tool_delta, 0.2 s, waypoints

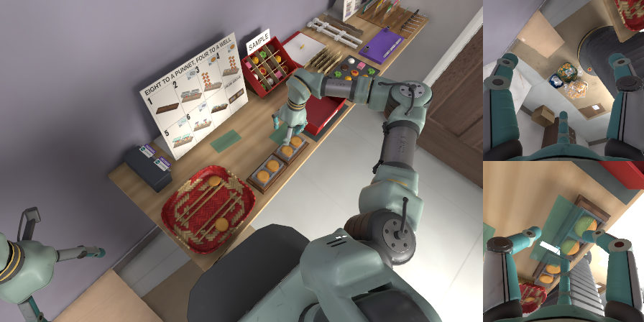R 206 788 619, 0 100 0, 75 0 -66, 69, tips 0 -47 147, 33 22 146, -33 23 146. L -327 579 80, 0 100 0, 77 0 63, 142, tips 0 82 147, 71 -41 147, -71 -41 147. Base. Camera 873, 4 85 53, 100 -5 0

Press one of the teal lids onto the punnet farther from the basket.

R501545518500500500484t500507499i499496500m501496500 L500500500500500500500 B500500500
